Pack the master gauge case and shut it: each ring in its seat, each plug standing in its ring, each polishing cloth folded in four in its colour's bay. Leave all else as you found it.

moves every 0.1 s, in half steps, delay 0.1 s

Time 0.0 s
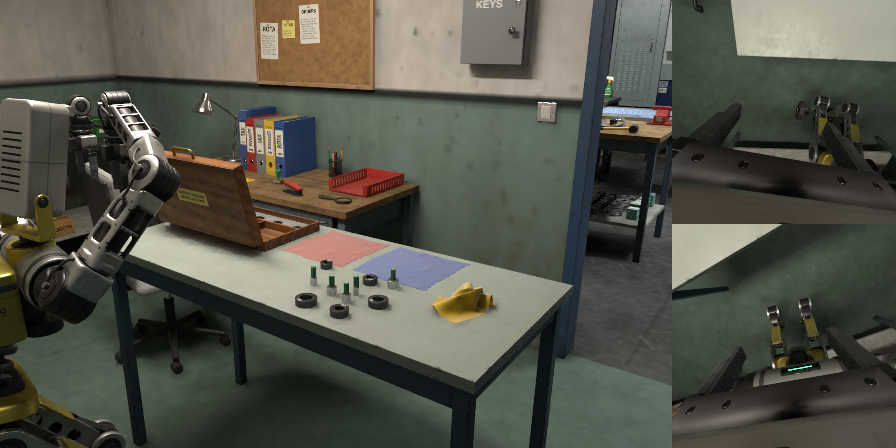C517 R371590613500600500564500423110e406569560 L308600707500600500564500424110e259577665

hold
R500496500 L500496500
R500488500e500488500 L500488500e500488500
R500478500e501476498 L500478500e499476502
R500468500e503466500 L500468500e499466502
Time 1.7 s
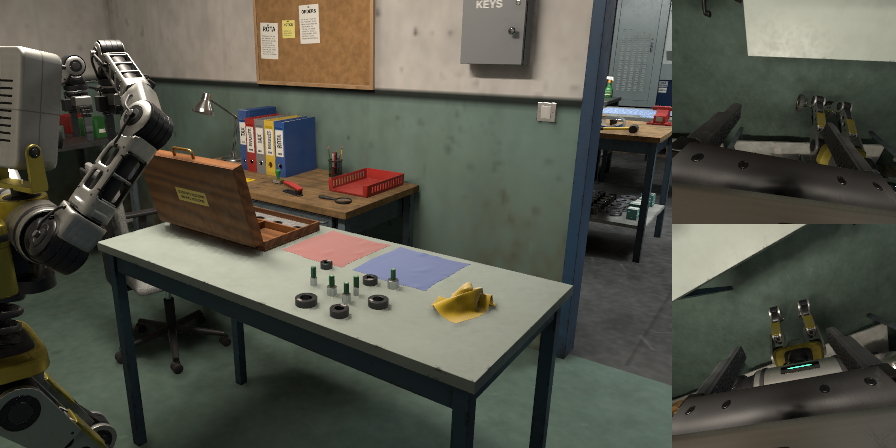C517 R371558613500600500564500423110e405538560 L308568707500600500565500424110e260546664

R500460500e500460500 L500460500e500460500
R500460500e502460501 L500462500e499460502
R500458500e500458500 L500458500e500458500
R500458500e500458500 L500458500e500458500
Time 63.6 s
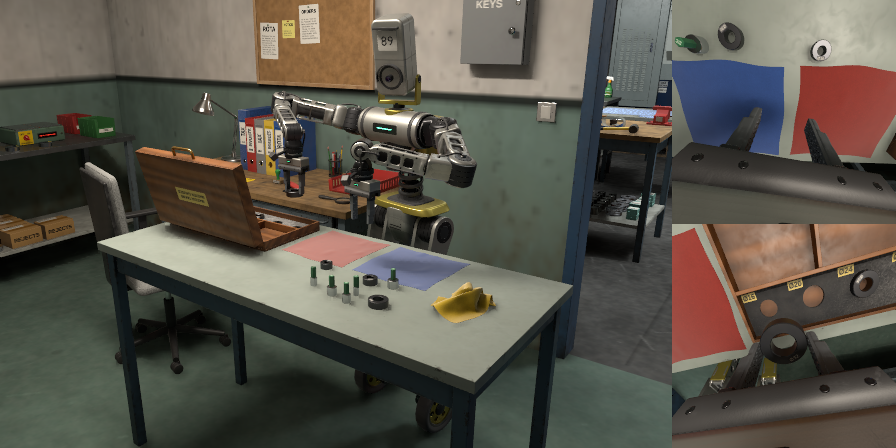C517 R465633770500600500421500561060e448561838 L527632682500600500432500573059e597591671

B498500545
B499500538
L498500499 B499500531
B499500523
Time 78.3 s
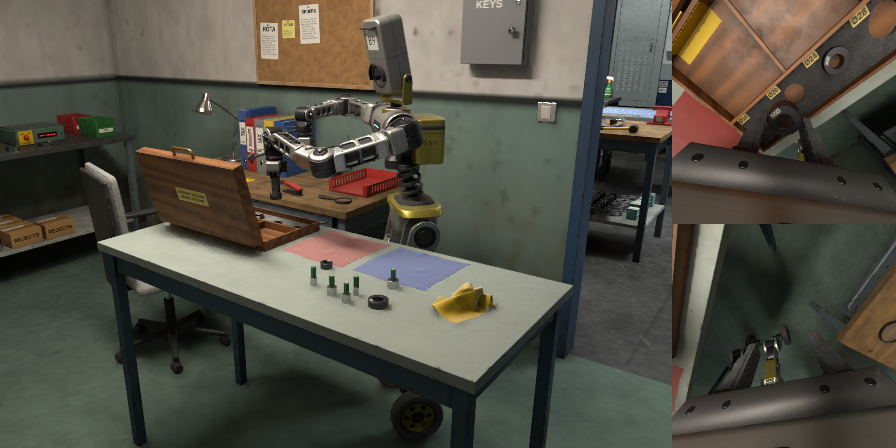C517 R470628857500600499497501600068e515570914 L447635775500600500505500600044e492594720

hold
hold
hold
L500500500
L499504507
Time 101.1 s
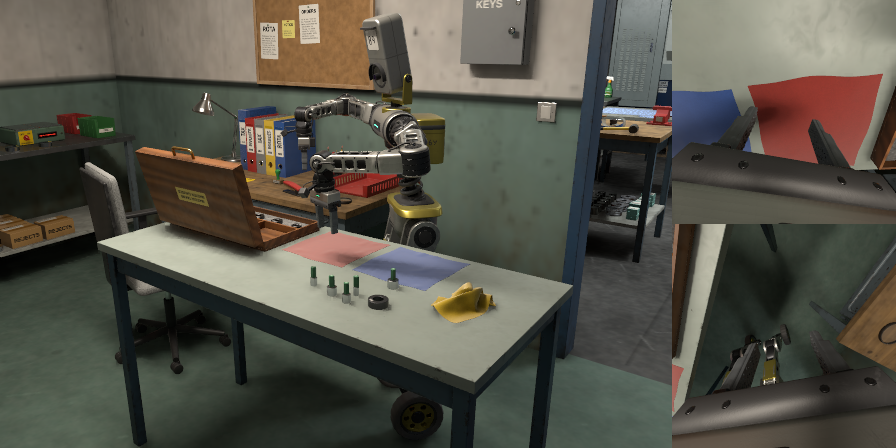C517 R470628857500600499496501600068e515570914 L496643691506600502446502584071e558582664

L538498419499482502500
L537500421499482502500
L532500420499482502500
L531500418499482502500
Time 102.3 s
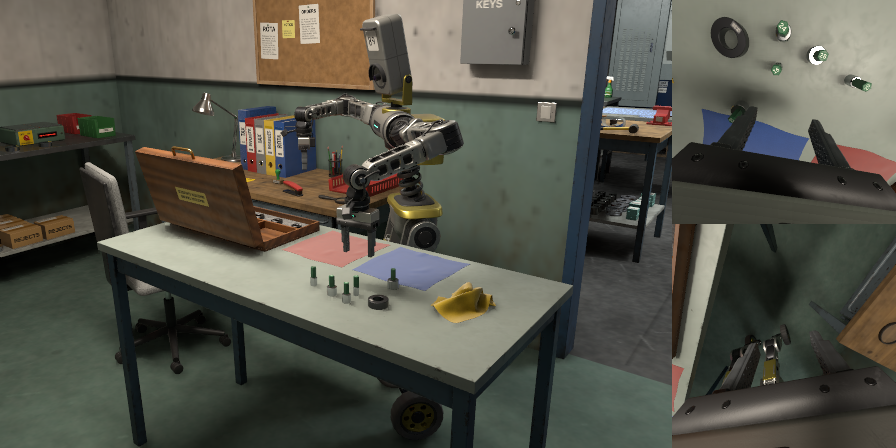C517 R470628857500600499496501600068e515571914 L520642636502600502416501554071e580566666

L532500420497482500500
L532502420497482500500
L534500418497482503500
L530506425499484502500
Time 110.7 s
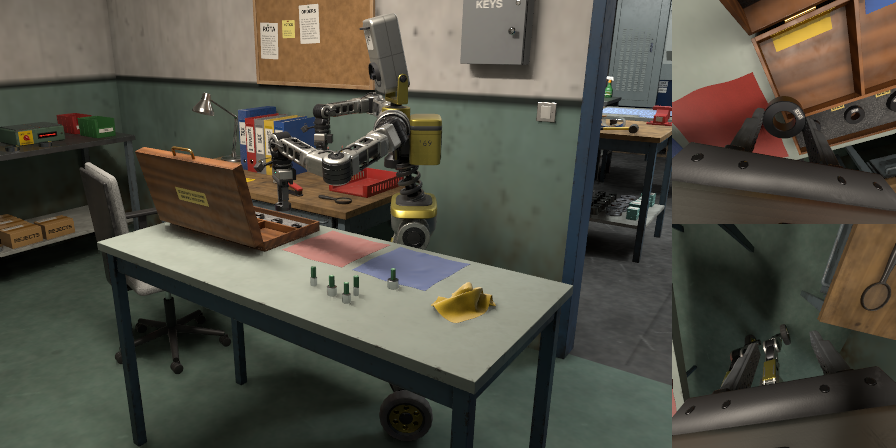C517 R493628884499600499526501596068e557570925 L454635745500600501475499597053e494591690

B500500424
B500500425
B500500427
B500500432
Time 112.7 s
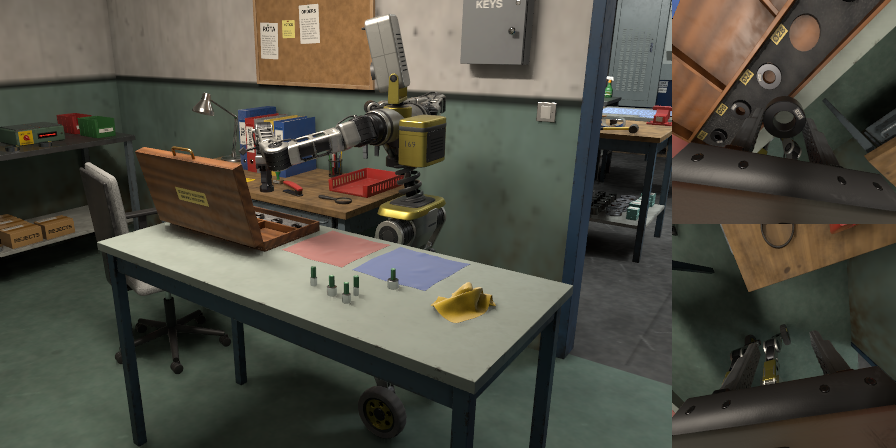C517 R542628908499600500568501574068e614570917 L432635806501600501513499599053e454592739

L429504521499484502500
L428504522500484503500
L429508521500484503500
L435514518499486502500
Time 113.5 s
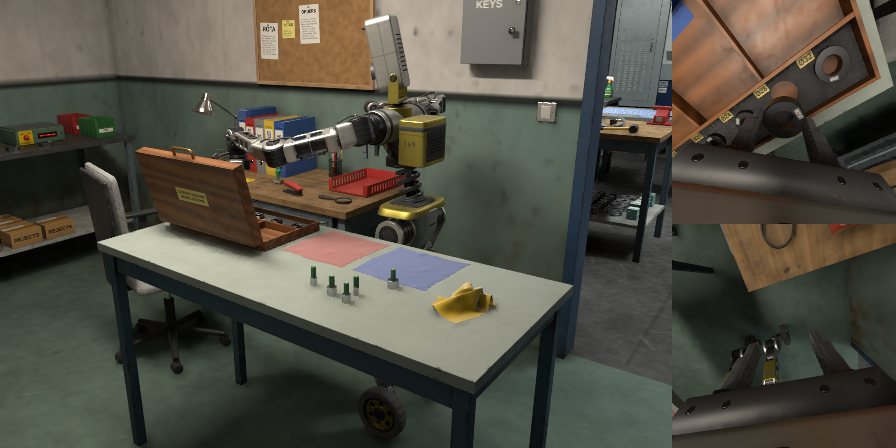C517 R542628908499600500568501574068e614570917 L407643812500600500494500600053e452594756

L502514501
L503502500
hold
hold
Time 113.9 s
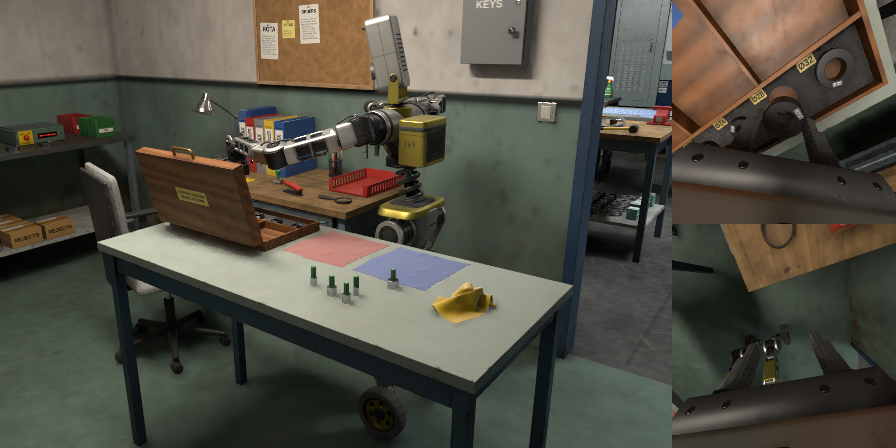C517 R542628908499600500568501574068e614570917 L407646813500600500494500600053e452595756

L501508498
L503518497
L501528498
L500534500
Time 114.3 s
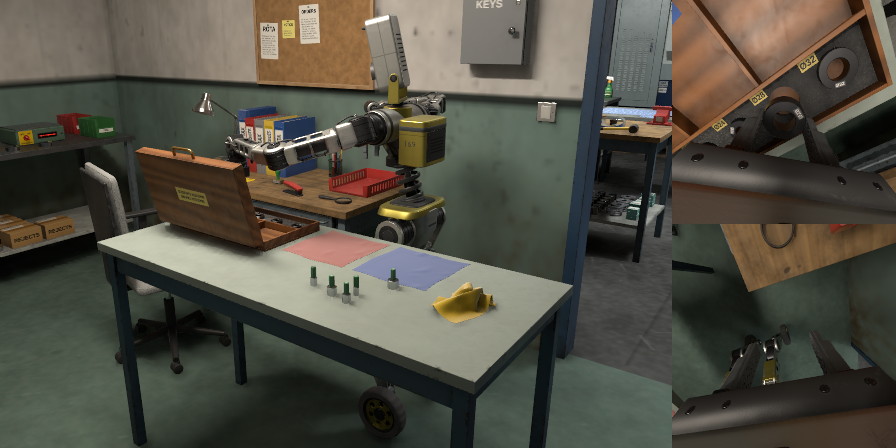C517 R542628908499600500568501574068e614570917 L407649812500600500494500600053e452596755

L502538501e502508504
L500538500
L500528500
L501518498
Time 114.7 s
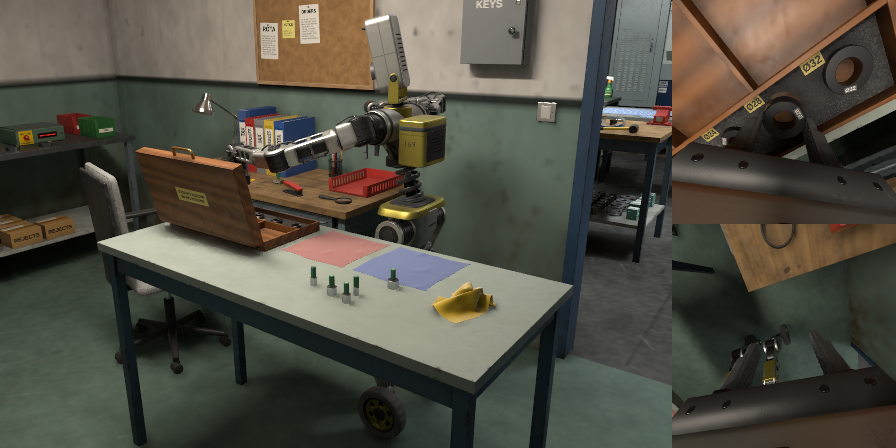C517 R542628908499600500568501574068e614570917 L407658812500600500494500600053e453599756

hold
hold
L500498500
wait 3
L500498503
L500502503
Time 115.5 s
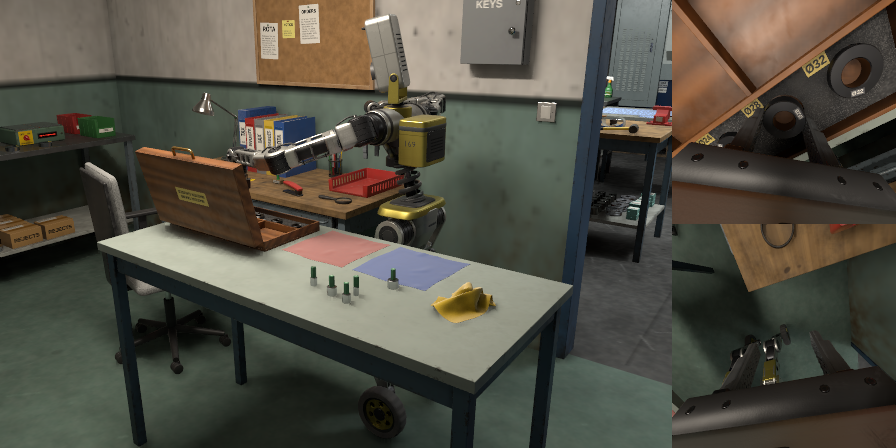C517 R542628908499600500568501574068e614570917 L408660812500600500494500600053e453599757

L500504500
L501506498
L501506498
L501504498
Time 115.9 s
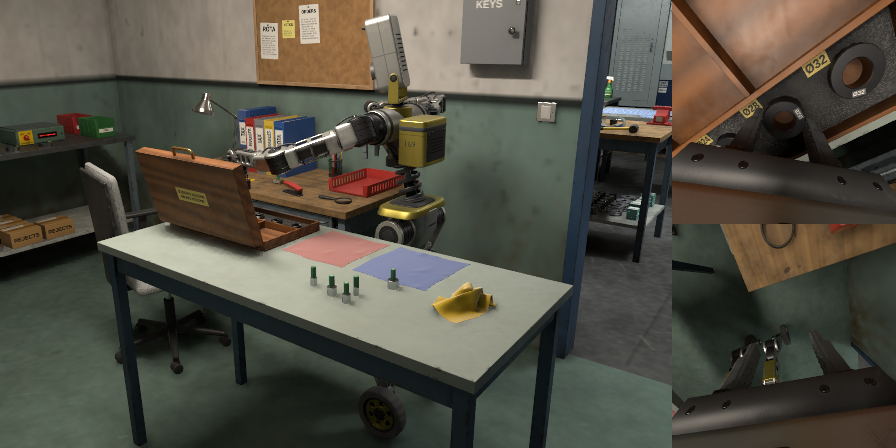C517 R542628908499600500568501574068e614570917 L408661812500600500494500600053e453600757

L501504498
L500504500
L502506501
L502506501
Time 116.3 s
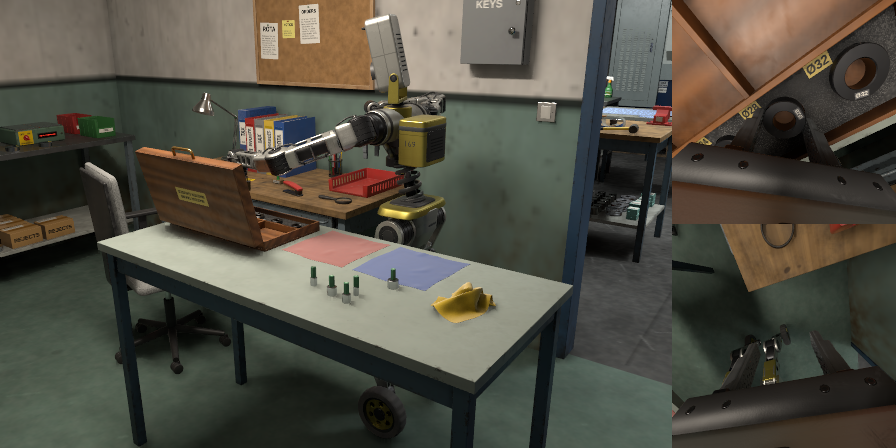C517 R542628908499600500568501574068e614570917 L408662812500600500494500600053e454600757

L500504500
L500498500
hold
hold
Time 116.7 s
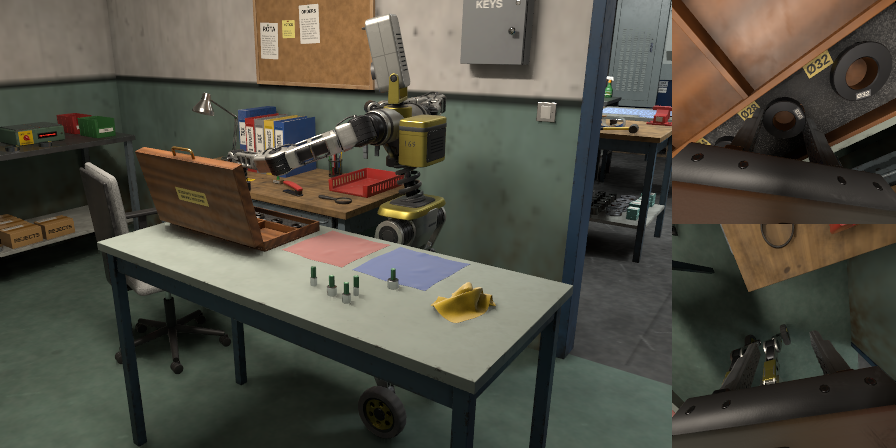C517 R542628908499600500568501574068e614570917 L408662812500600500494500600053e454600757

hold
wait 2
L500500500500500500514
L500500500500500500510
hold
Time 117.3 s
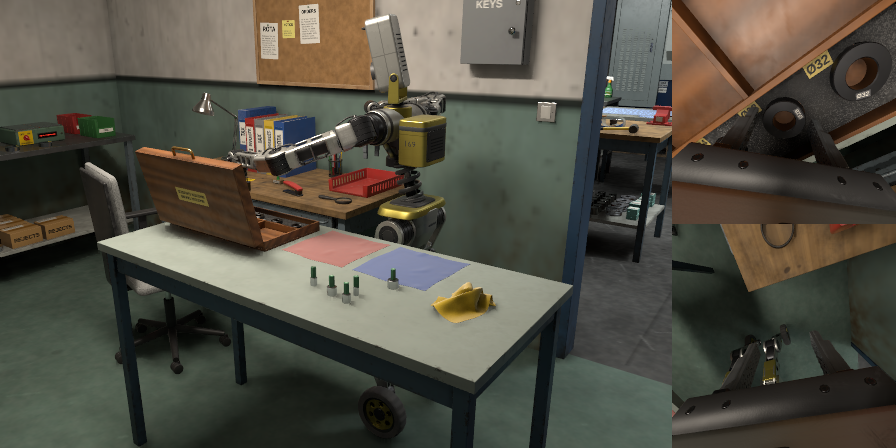C517 R542628908499600500568501574068e614570917 L408662812500600500494500600066e454600757

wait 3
L500492500
L501476498
L500454497
L498436499
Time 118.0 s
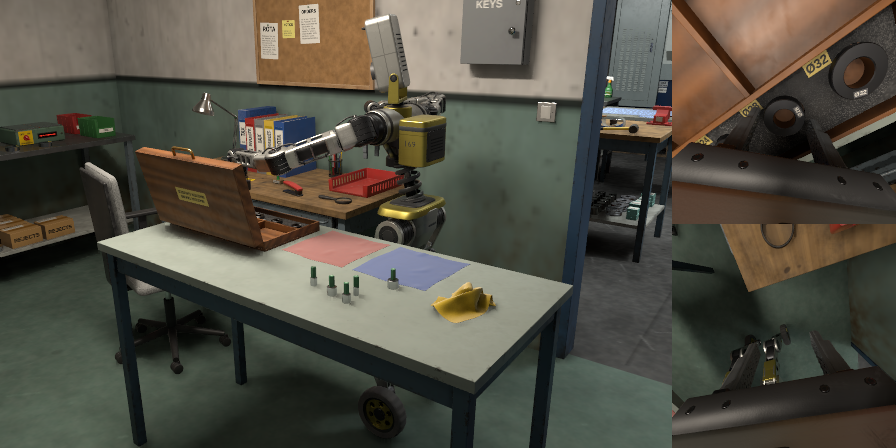C517 R542628908499600500568501574068e614570917 L408659812500600500494500600063e453599756

L504428495
L516432487
L532442475500502500500
L548454462500504500500
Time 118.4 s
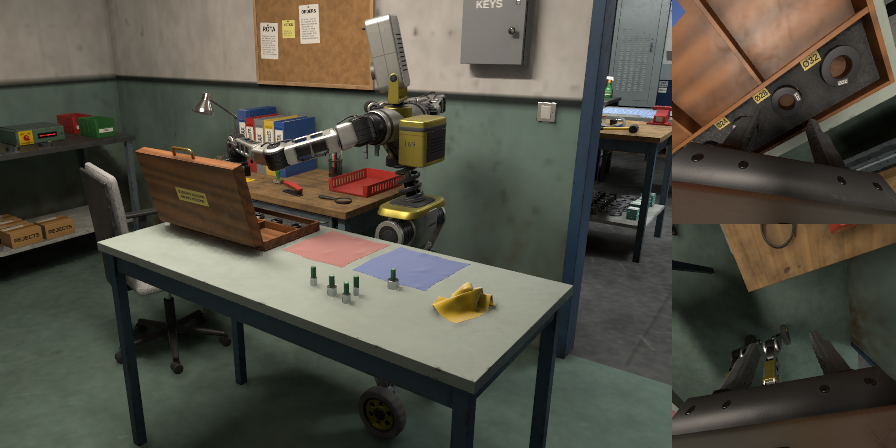C517 R542628908499600500568501574068e614570917 L410644810500600500494500600063e452594750

L556470453498504499500
L557486452498504499500
L557494452500504497500e518488431
L560496452500506497500
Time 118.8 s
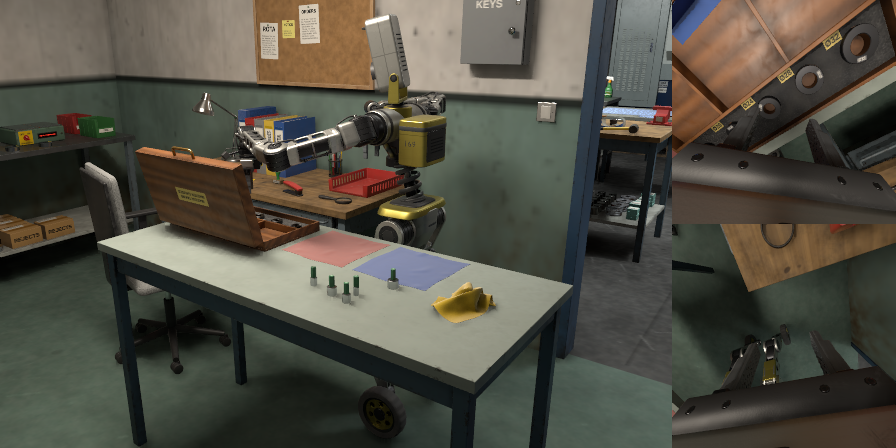C517 R542628908499600500568501574068e614570917 L422638800499600500497500600063e455592734

L564494450
L564496450500504500500
L559496453501506498500
L552496458
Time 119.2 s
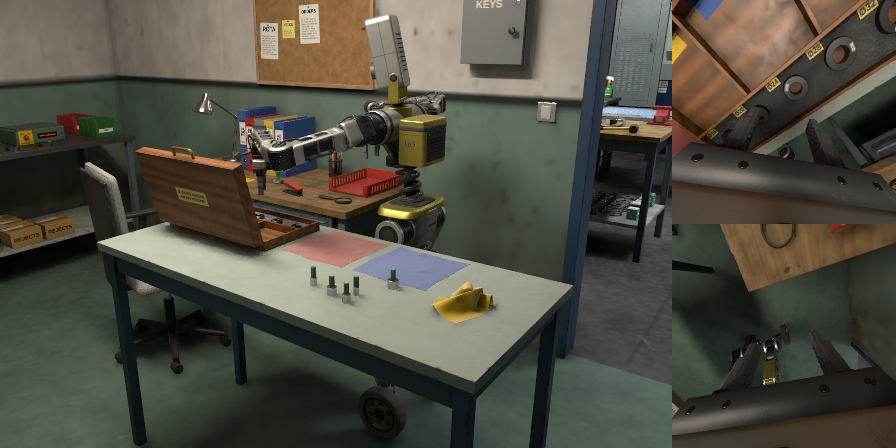C517 R542628908499600500568501574068e614570917 L436637789499600500501500600063e461588720

L543496466498504499500
L533496473
L520496483
hold
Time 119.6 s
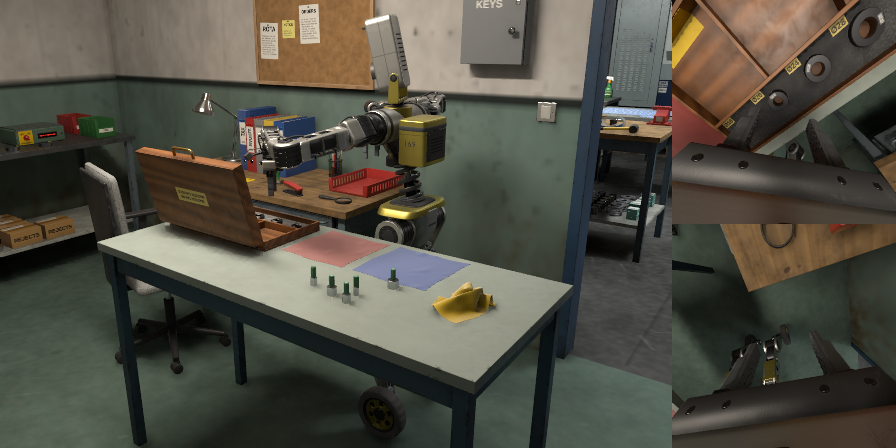C517 R542628908499600500568501574068e614570917 L444636783499600500504500600063e465585714

L501500498
hold
hold
B500500503
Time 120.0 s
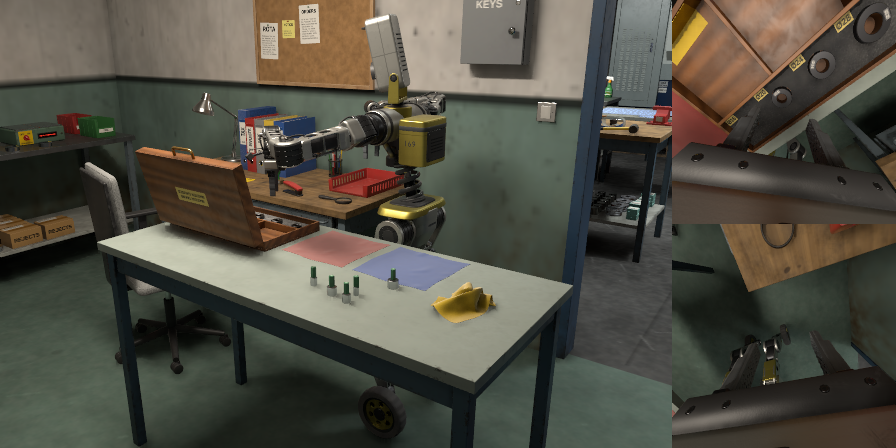C517 R542628908499600500568501574068e614570917 L445635782500600500504500600063e465584713

B500500514
B500500529
R498500499 B500500543
L500500497 B500500554
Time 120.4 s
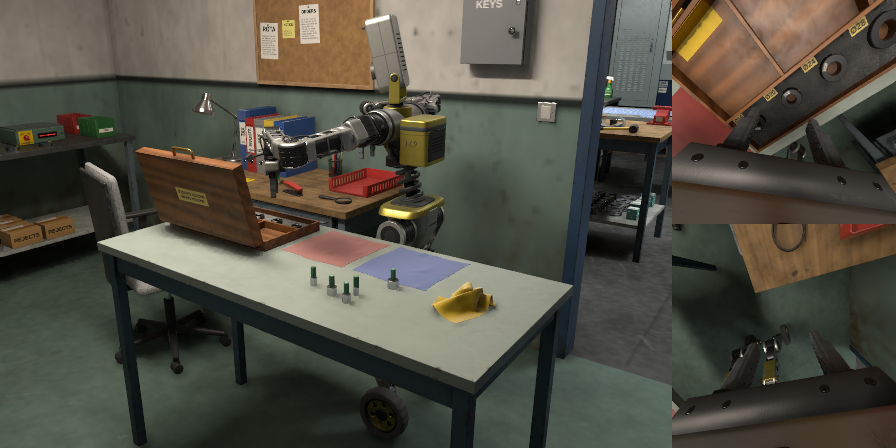C517 R533628906499600500561501579068e604570920 L446635772500600499496501600063e472584705

R498500499 B500500562
B500500568
B500500571
B500500570
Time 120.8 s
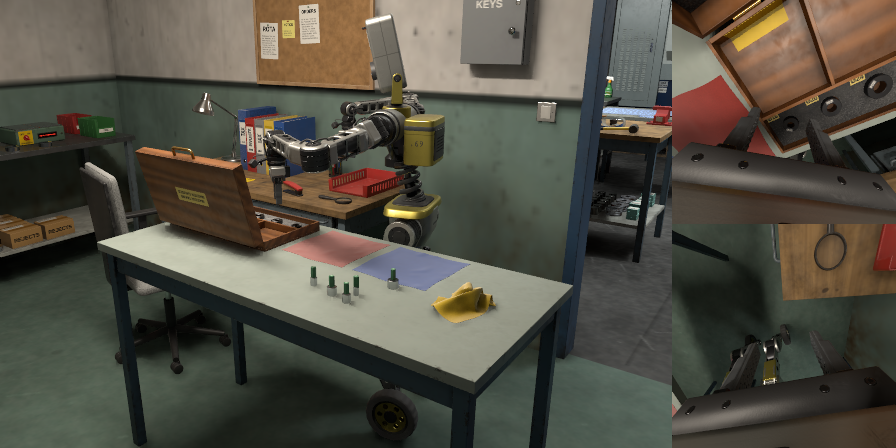C517 R511628896499600500544501590068e577570925 L453635748500600500475500597063e492584687

R500500500 B500500565
B500500557
B500500547
B500500534
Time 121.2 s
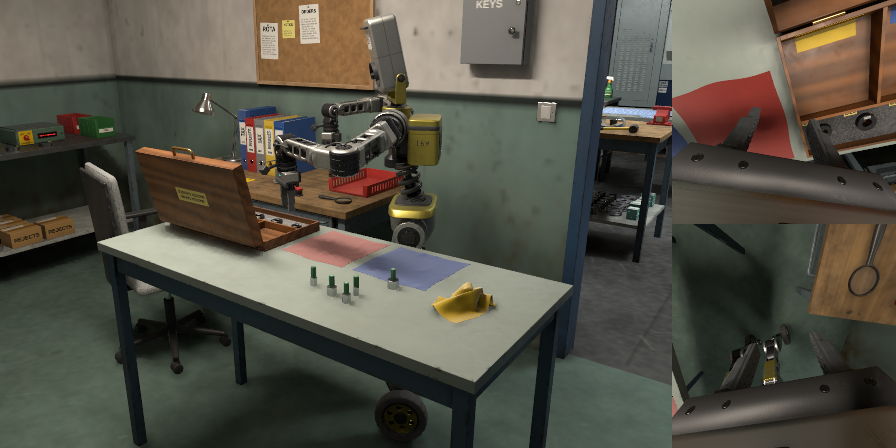C517 R494628884500600500528501596068e554570925 L464636728500600500459500591063e513584676

B500500520
R502500501 L499500502
hold
R500500503 L499500502
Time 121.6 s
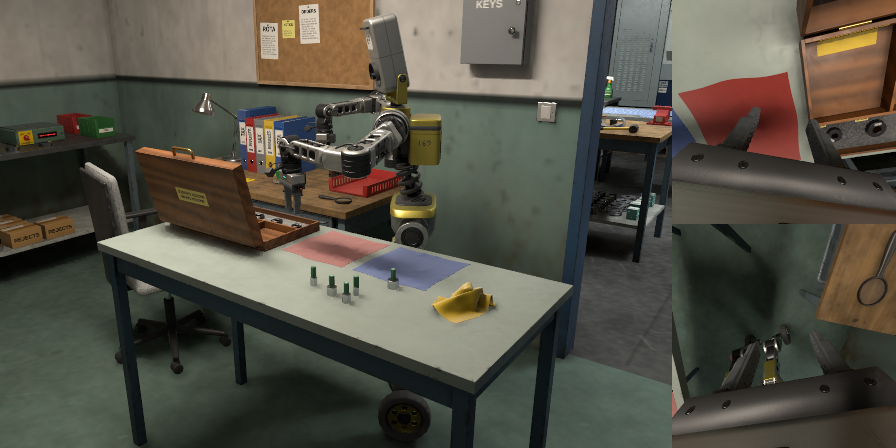C517 R491628882499600500524501597068e550570924 L466636725500600500455500590063e517584674

hold
L500500500
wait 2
L506502481
L513504461500502500503
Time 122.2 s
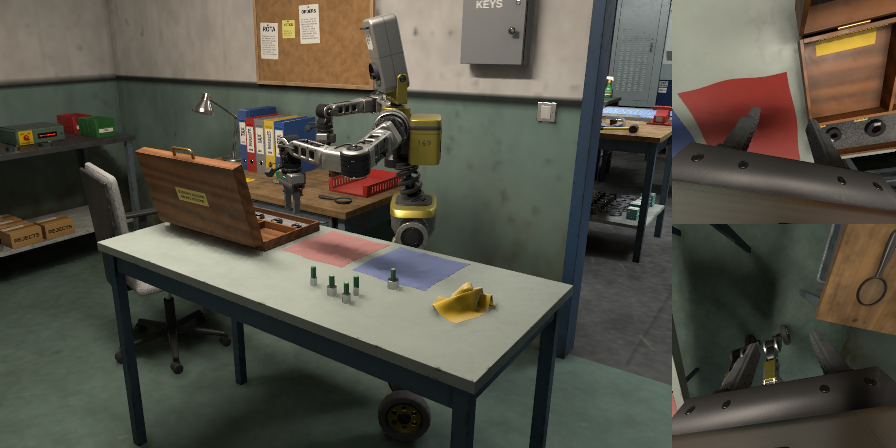C517 R491628882499600499524501597068e550570924 L466636725500600500455500590063e516585674

L516502442
L513502432500504500490
L516504424
L518506418500504500494
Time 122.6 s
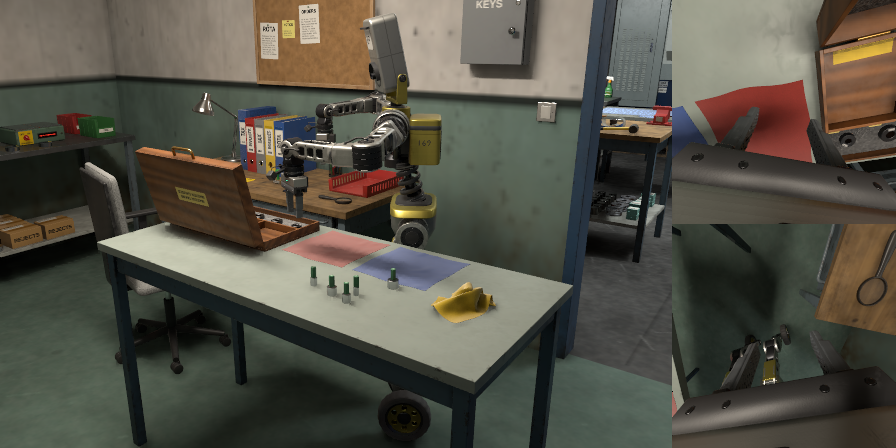C517 R491628882499600499524501597068e550570924 L469636711500600500458500591056e529576669

L521504415
L521502415500502500495
L522500416500504500500
L522498419500504500496
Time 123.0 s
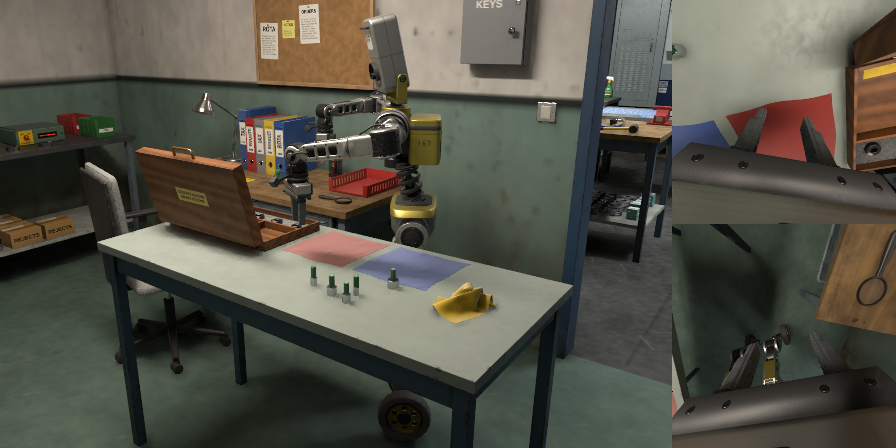C517 R491628882499600499524501597068e550570924 L474637693500600500460500591048e541566668

L522500419500504500500
L521502418500504500496
L519502416
L519502416500502500496e520494501
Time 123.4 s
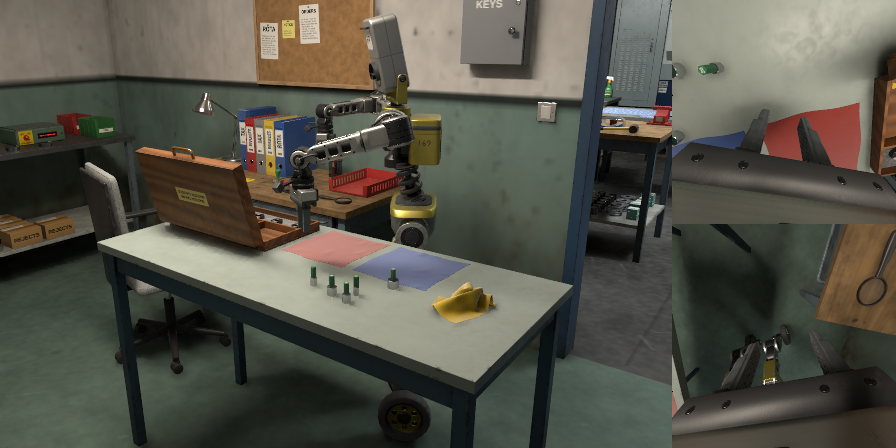C517 R491628882499600499524501597068e550570924 L478637674500600500462500593040e548561668

L520504419500504500500
L520504422
L521506420498504499500
L523510422
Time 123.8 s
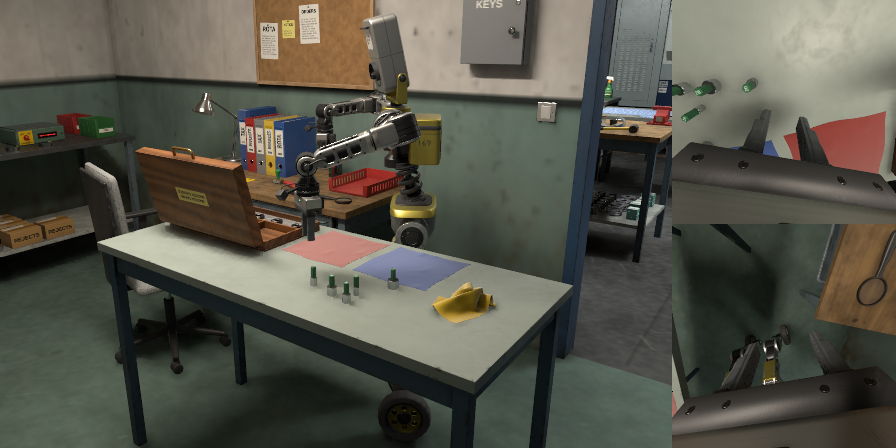C517 R491628882499600499524501597068e550570924 L482638659500600501464499593036e550560669

L517522438
L508534457499502502503
L501536480
L500532494498500499496
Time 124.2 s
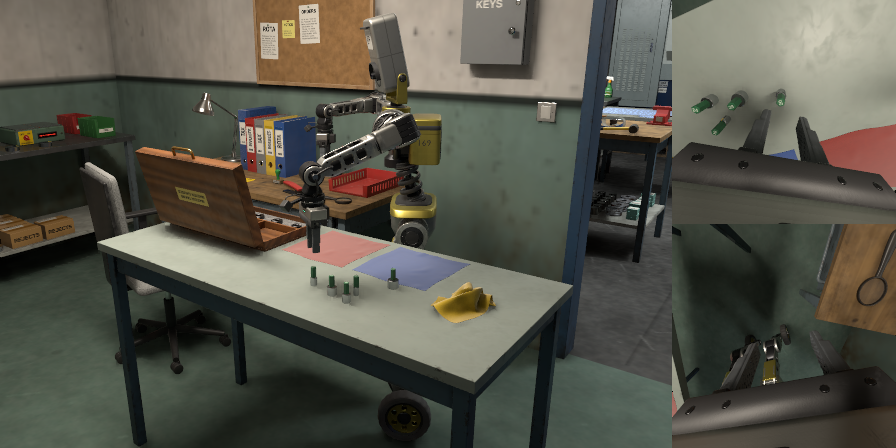C517 R491628882499600499524501597068e550570924 L486644644500600500466500594039e548562668

L498518499
L500506500500500500500
hold
hold
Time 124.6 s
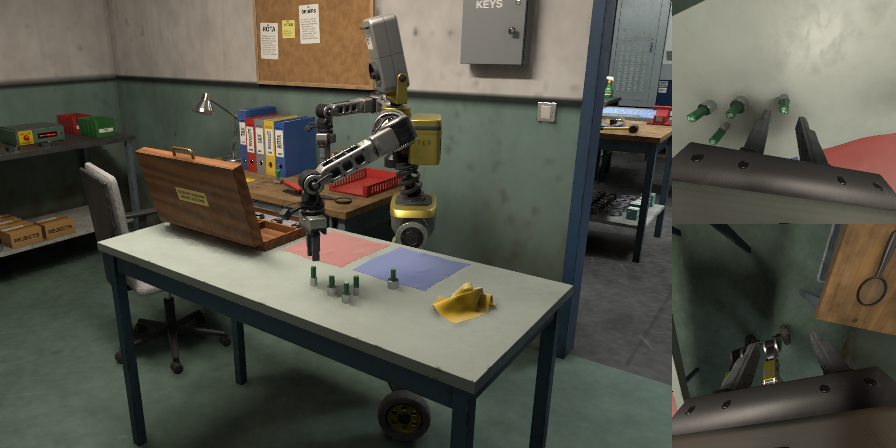C517 R491628882499600499524501597068e550570924 L486647644500600500466500594034e547563668

hold
hold
L500508500
L498518499500498500500
L498528499
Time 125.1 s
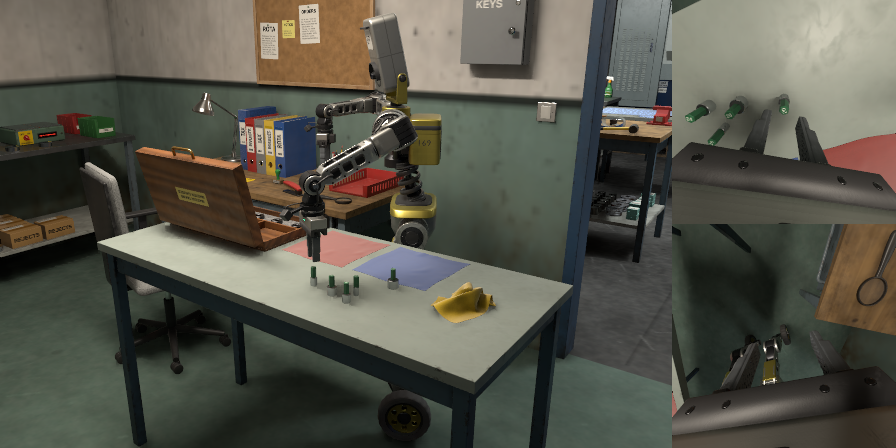C517 R491628882499600499524501597068e550570924 L486649644500600500466500594034e547564668

L498534499499498502500
L498538499
L500536500
L500528500
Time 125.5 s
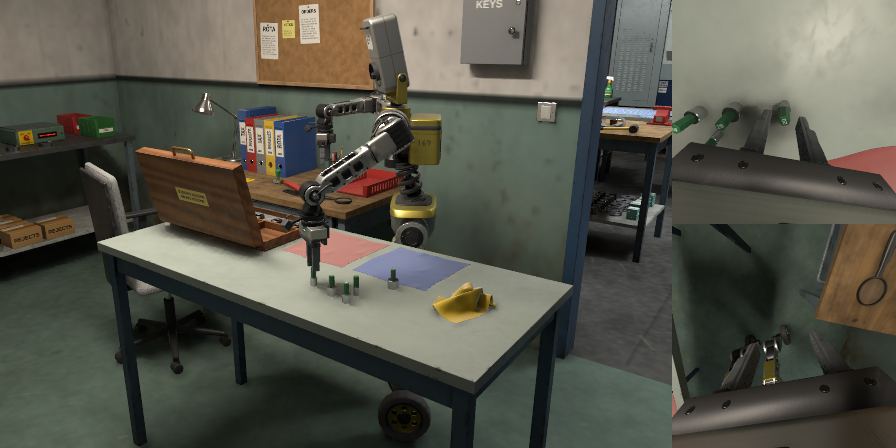C517 R491628882499600499524501597068e550570924 L486657644500600500465500594034e544566668

L498518499
L501508498
hold
hold
